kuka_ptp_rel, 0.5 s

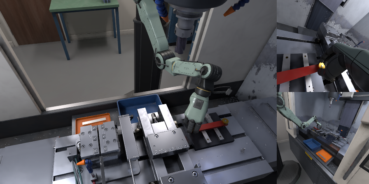R joints -50 42 79 -30 -96 45, 597 481 1019, 0 0 -100, 100 -9 0, 19, tips 19 36 148, 31 75 149, 8 74 150, -14 52 67. Torso joints 669. Base. Camera 1119 414 1730, -64 -26 -73, -39 92 2

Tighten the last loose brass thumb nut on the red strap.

PTP_REL {A1 -1.15, A2 1.96, A3 -3.93, A4 -3.77, A5 -2.62, A6 8.33}
GRIP(4.5)
SET_thumb({thumb_x 0.2, thumb_y 0.1, thumb_z -0.2})
SET_index({index_x -0.5, index_y 0.4, index_z -0.1})
SET_middle({middle_x 0.0, middle_y 0.0, middle_z -0.2})
